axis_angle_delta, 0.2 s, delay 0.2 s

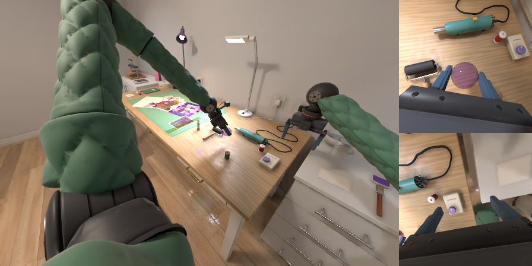R 771 135 155, 0 0 -100, 0 -100 0, 110. L 667 453 101, 50 -26 -82, -46 -89 0, 60. Camera 121 72 523, 55 62 -56, 75 -66 0

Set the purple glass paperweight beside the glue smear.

right position: 0.0 0.0 0.0; rotation: 0.81 -0.57 0.15 0.1
left position: -10.1 -0.6 -0.2; rotation: 0.02 0.04 -1.00 3.5; gripper: 5.1
